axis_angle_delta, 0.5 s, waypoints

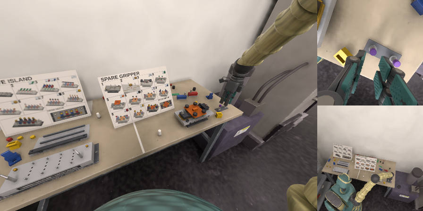R 697 -431 92, 0 0 -100, 57 -82 0, 27. Base. Camera 136 0 502, 78 1 -63, 1 -100 0

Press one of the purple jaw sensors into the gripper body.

position: 0.1 0.0 -1.7; rotation: -0.76 -0.36 -0.53 0.2
base: 0.0 0.0 0.0
